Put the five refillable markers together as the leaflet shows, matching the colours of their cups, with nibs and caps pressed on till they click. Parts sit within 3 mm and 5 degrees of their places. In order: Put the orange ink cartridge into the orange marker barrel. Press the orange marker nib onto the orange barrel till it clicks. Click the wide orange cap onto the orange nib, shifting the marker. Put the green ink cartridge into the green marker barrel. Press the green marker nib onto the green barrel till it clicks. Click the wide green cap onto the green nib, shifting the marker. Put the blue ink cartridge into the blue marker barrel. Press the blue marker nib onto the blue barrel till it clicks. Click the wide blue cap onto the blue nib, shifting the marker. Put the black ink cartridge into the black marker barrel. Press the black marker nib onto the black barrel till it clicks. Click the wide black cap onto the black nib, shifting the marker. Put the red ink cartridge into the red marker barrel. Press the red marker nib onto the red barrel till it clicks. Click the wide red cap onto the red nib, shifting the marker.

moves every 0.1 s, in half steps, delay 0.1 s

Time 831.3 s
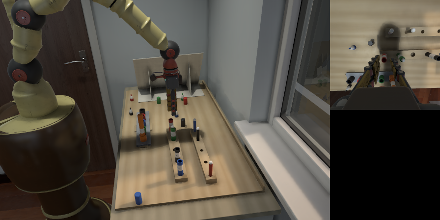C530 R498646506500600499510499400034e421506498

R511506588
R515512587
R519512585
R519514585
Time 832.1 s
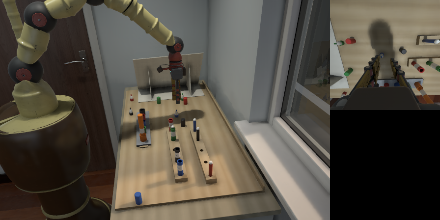C530 R505651543500600499510499400034e428516518

R517512585
R519512585
R517512585
R517512585
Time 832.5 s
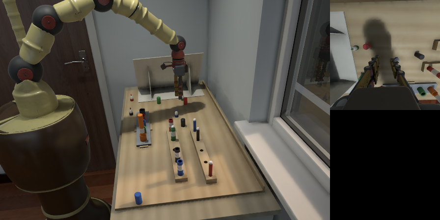C530 R509655562500600499510499400034e431524528

R515512581
R513512579
R509514568
R506514558
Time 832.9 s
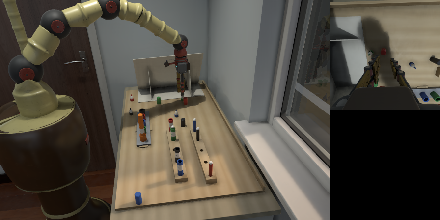C530 R513658580500600499510499400034e434533537

R502512546
R501510536
R499508524
R497504516
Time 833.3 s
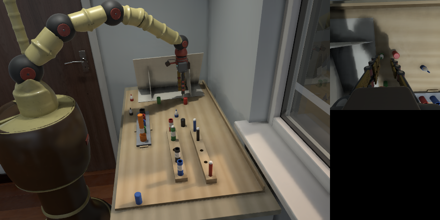C530 R514661591500600499510499400034e436540543

hold
R498496500
hold
hold
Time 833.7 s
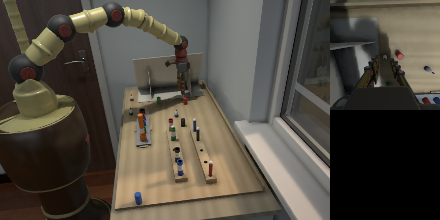C530 R514662593500600500510500400034e436542544

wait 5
R498494496
hold
hold
hold
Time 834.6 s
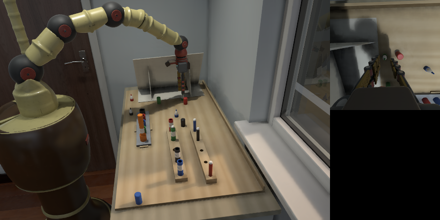C530 R514662593500600500510500400034e436542544

R496500498500500500496
R496506498
R498516498
R498524498500500498506
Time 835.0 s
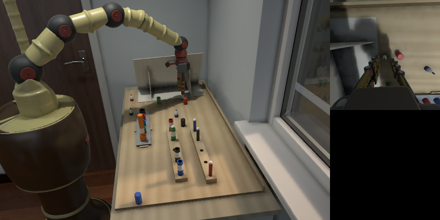C530 R514664593500600500510500400034e436542544

R498530498
R498530500
R498528500
R498526498
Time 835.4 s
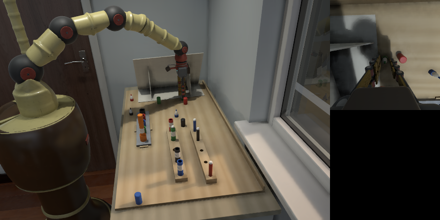C530 R514670593501600499510499400030e437546545

R498518496
R498510496
hold
hold
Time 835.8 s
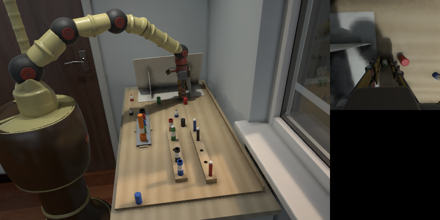C530 R514675593501600499510499400030e438549546

hold
R498496498
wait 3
R498496498502500500483
hold
hold
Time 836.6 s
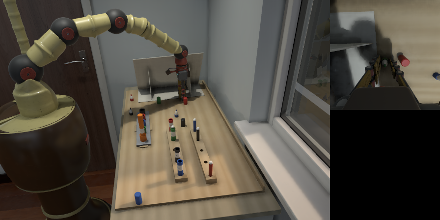C530 R514675593501600500510500400030e438549546

hold
hold
hold
hold
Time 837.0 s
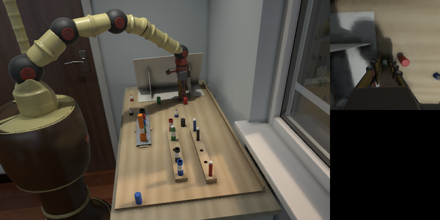C530 R514675593501600500510500400023e438549545

hold
hold
hold
R498496498500500500490
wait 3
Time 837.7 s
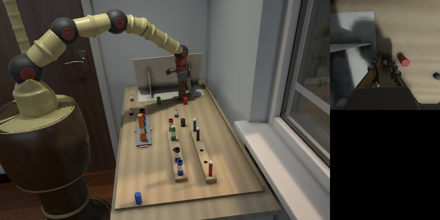C530 R514675593501600500510500400020e438550545

hold
hold
hold
R496488498
R496480498
